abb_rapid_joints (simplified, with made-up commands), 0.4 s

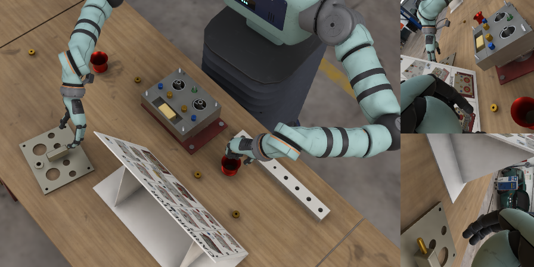R joints 62 41 -40 71 79 -55 -39, 696 -172 887, 55 -17 -82, 30 95 0, 55, tips 13 5 104, 18 73 105, 4 73 105. L joints 49 72 -28 108 125 -84 -6, 478 240 969, 0 0 -100, -34 94 0, 17, tips 13 -19 104, 13 -60 106, 5 -37 62. Torso joints 219. Base. Camera 1057 512 2143, -42 -29 -86, -65 76 6
T_ROB_R: MoveAbsJ [62.2,40.6,-40.2,71.2,79.3,-55.2,-39.0], v10, fine, tool0;
T_ROB_R: g_MoveTo 54.8;
T_ROB_R: Set_thumb [12.9,5.4,104.4];
T_ROB_R: Set_index [17.8,72.6,105.1];
T_ROB_R: Set_middle [3.5,73.1,105.2];
T_ROB_L: MoveAbsJ [49.4,71.9,-28.3,107.8,125.2,-84.1,-6.2], v10, fine, tool0;
T_ROB_L: g_MoveTo 17.2;
T_ROB_L: Set_thumb [13.0,-18.6,104.5];
T_ROB_L: Set_index [13.3,-60.2,105.7];
T_ROB_L: Set_middle [5.1,-36.6,61.9];
Set_torso [219.4];
Set_base [0.0,0.0,0.0];

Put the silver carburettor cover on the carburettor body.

T_ROB_R: MoveAbsJ [62.6,38.6,-40.2,66.4,80.1,-53.4,-43.3], v50, fine, tool0;
T_ROB_R: g_MoveTo 44.5;
T_ROB_R: Set_thumb [12.8,9.9,104.4];
T_ROB_R: Set_index [17.8,66.6,105.1];
T_ROB_R: Set_middle [3.5,67.9,105.2];
T_ROB_L: MoveAbsJ [49.4,71.8,-28.3,107.6,125.2,-84.2,-6.2], v10, fine, tool0;
T_ROB_L: g_MoveTo 17.3;
T_ROB_L: Set_thumb [13.1,-18.9,104.5];
T_ROB_L: Set_index [13.3,-59.7,105.6];
T_ROB_L: Set_middle [4.8,-36.9,61.3];
Set_base [-0.2,0.0,0.0];
